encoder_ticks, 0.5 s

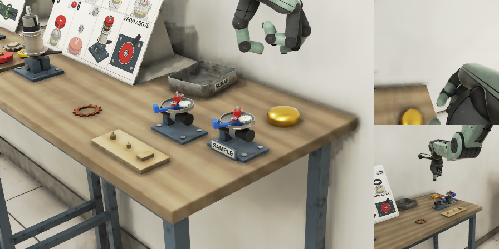R joints 35 40 56 -15 -62 25, 678 -455 130, -1 0 -100, 54 -84 0, 13, tips 22 34 129, 23 79 131, 8 52 90, -13 49 79. Torso joints 737. Camera -194 -957 484, 70 56 -43, 61 -79 -5
2446,2498,2689,1874,1340,2337,13,22,34,129,23,79,131,8,52,90,-13,49,79,737

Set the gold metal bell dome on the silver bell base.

2455,2546,2595,1891,1399,2315,13,23,34,129,23,79,131,8,52,89,-13,49,79,737
